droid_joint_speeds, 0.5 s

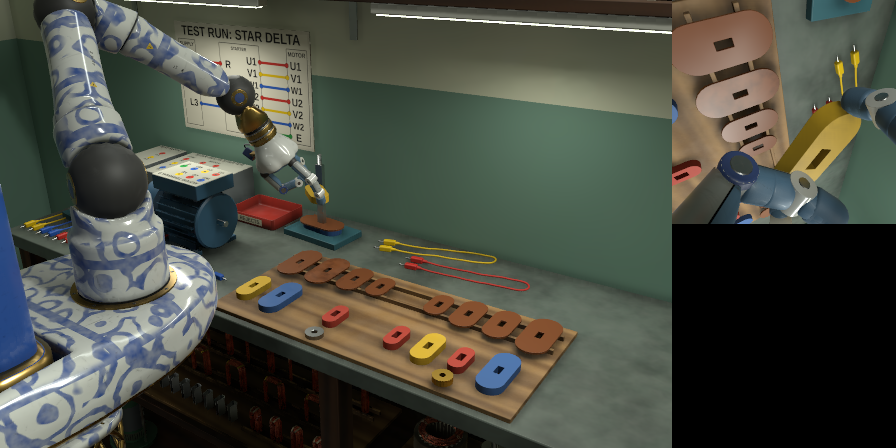R joints -68 49 -69 122 55 26 6, 522 15 170, 37 -31 -88, 68 -55 48, 74, tips 0 28 100, 48 23 147, -48 24 147. Torso joints 588. Base. Camera -528 -857 693, 73 55 -39, 59 -81 -3

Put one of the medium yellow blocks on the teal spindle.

[0.30, -0.21, 0.28, -0.34, -0.07, -0.02, -0.61, 0.59, 0.000, 0.000, 0.000, 0.000, 0.000, 0.000, 0.000, 0.000, 0.000, 0.000, 0.000, 0.000, 0.000]
